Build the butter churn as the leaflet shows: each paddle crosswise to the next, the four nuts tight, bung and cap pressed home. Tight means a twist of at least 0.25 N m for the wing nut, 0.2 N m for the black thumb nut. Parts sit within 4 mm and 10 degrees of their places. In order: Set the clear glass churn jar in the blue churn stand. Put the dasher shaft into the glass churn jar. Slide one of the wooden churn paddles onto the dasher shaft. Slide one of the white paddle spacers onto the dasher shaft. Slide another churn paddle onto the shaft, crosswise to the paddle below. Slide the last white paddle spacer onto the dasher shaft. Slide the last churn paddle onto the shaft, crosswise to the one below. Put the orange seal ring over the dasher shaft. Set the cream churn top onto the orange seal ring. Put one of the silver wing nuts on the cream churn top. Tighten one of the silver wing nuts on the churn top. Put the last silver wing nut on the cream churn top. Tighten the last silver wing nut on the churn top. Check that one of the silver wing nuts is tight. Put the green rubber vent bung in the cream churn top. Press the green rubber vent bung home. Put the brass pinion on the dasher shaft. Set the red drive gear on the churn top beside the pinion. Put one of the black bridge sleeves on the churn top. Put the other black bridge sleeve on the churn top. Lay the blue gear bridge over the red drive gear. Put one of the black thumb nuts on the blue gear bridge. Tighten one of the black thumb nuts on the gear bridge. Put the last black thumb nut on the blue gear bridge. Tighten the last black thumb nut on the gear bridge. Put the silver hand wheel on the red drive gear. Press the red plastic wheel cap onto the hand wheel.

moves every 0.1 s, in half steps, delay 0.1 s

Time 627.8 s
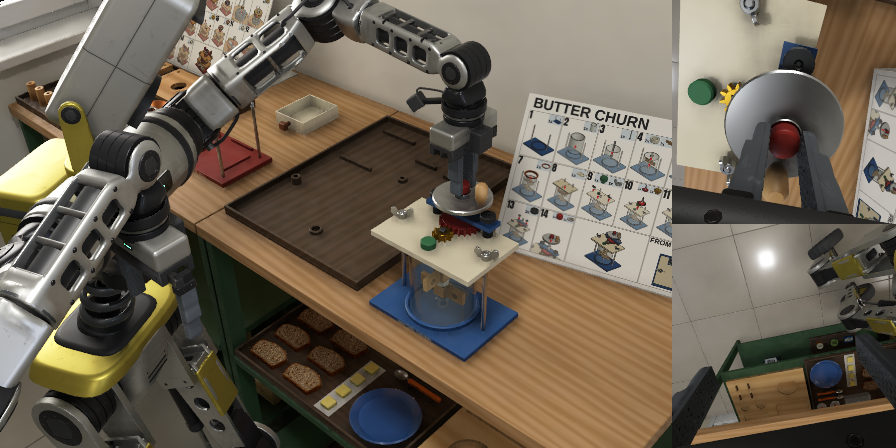C535 R437660437500600500429500570110e404634380 L540681528500600500573500569023e487619577

L497502501
hold
hold
L497500501
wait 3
L497502501
hold
hold
L499500502500500500500
L497500501
L497498501
L497496501
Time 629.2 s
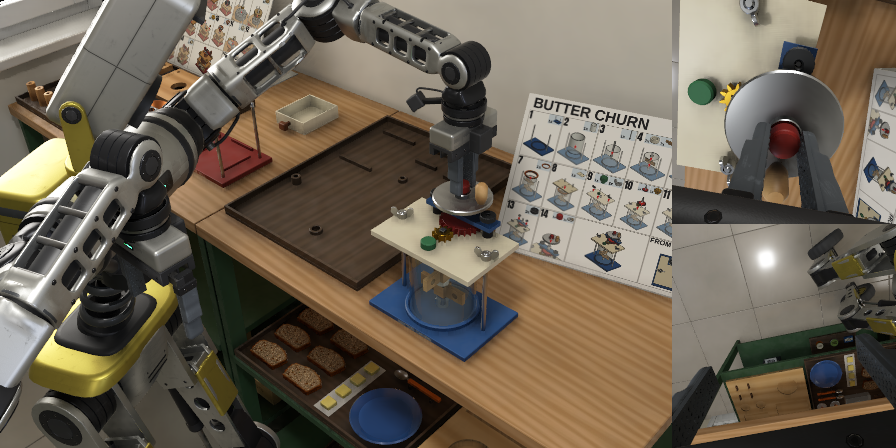C535 R437660437500600500429500570110e404633380 L540681528501600500573500569023e487619577

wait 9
L500500500500500500500
hold
hold
hold
L497500501500500500517
hold
L500498500
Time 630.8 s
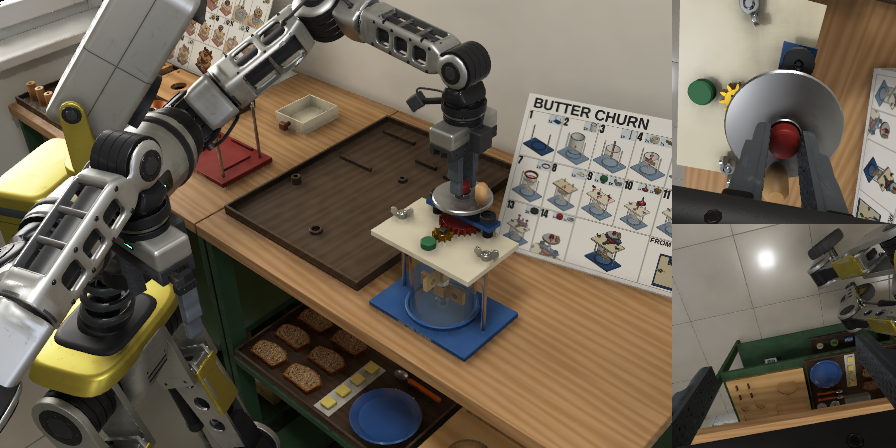C535 R437660437500600500429500570110e404633380 L540681529501600500573500569040e487619578

hold
hold
hold
L500482500
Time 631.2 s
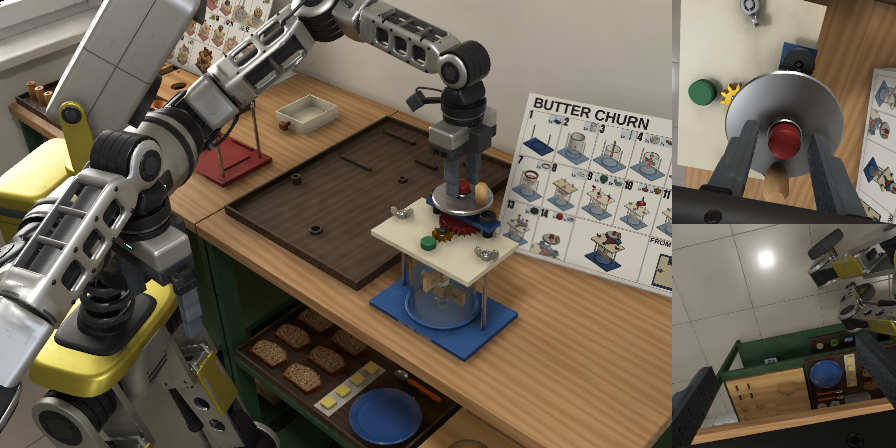C535 R437660437500600500429500570110e404633380 L540681529501600500573500569040e487619577

L497462503501500503504
L488454517
L477458534500502500508
L469466550500506500500
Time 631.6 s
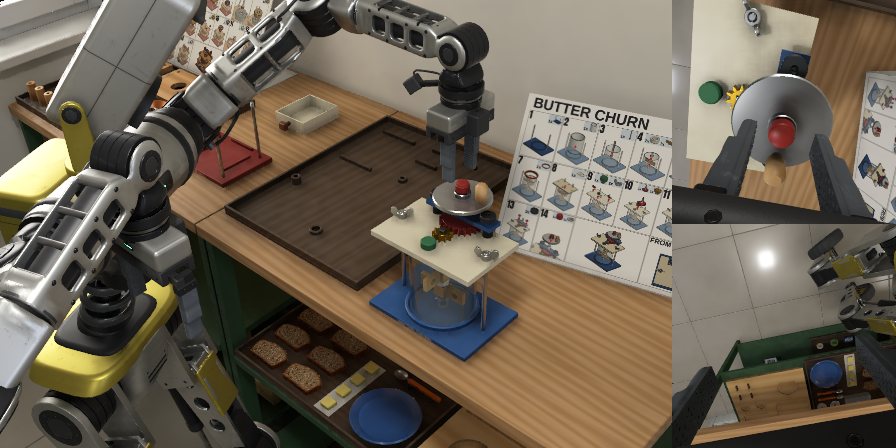C535 R437660437500600500429500570110e404633380 L537672532500600500573500568052e484616581

L464474559500508500507
L462478565500508500500
L460478569499508502508
L460476569501506503500
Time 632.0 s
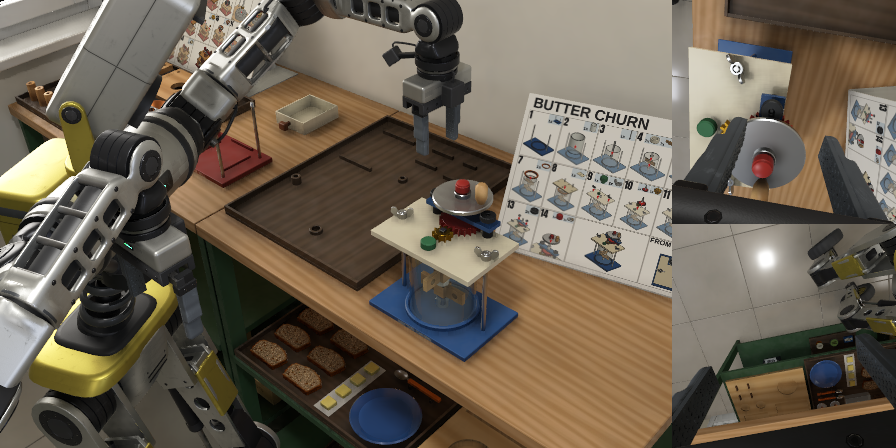C535 R437660437500600500429500570110e404633380 L529666547500600500577500564067e475617595

L462474563501506503503
L468480546502506501500
L476488532502504501500
L486494516
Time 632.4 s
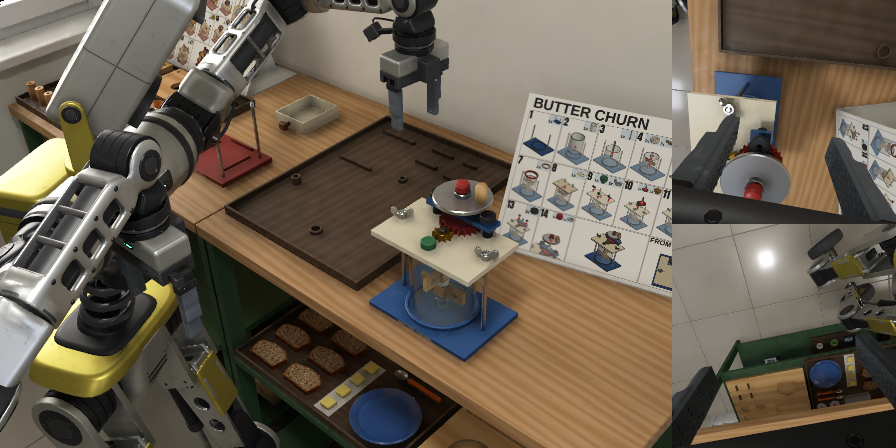C535 R437660437500600500429500570110e404633380 L522662557499600500580500560070e469620604

hold
hold
hold
hold
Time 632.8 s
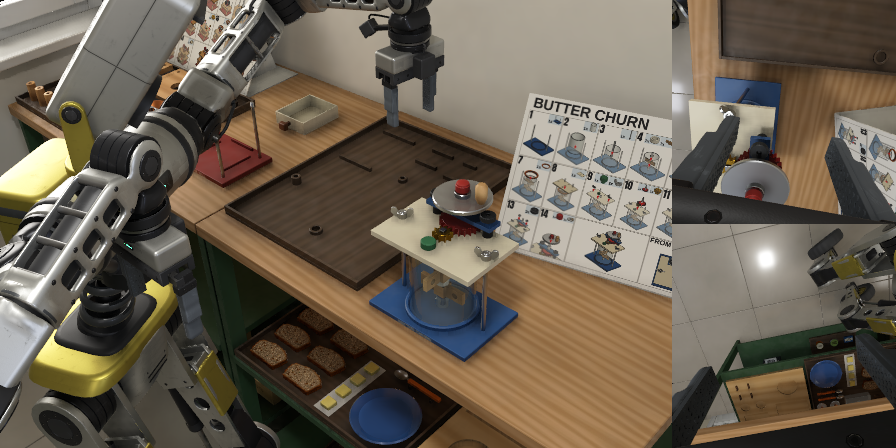C535 R437660437500600500429500570110e404633380 L521662558499600500580500560070e468621604

hold
hold
hold
hold
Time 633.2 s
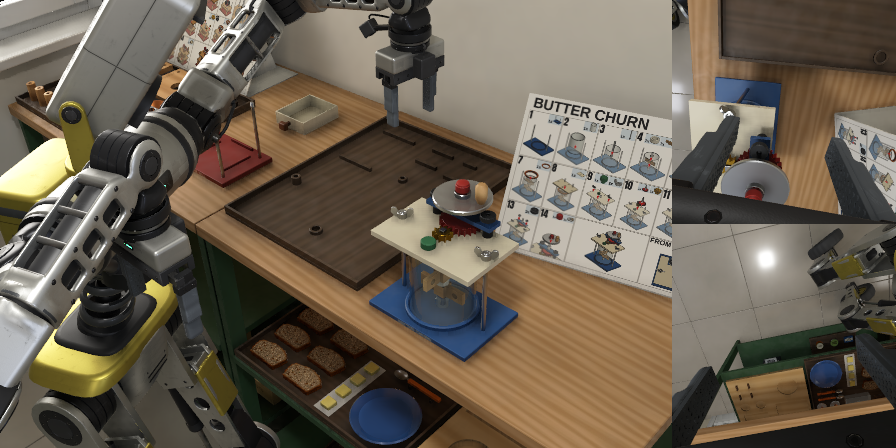C535 R437660437500600500429500570110e404633380 L521662558499600501580500560070e468621604

hold
hold
hold
hold
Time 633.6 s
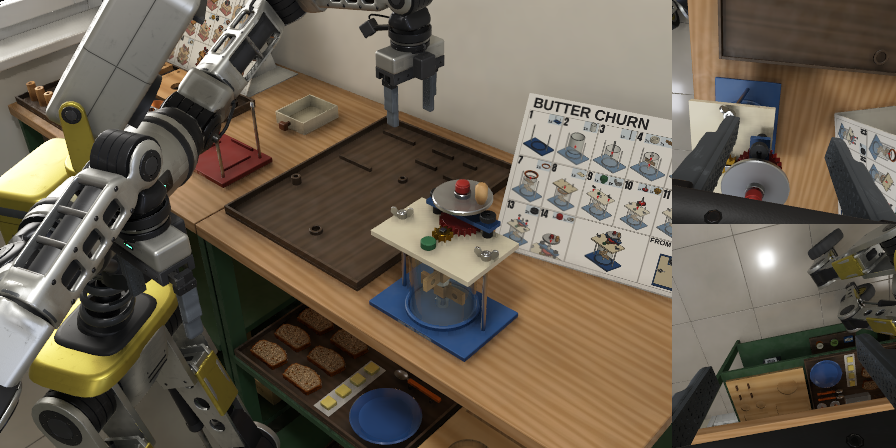C535 R437660437500600500429500570110e404633380 L521662558499600501580500560070e468621604

done
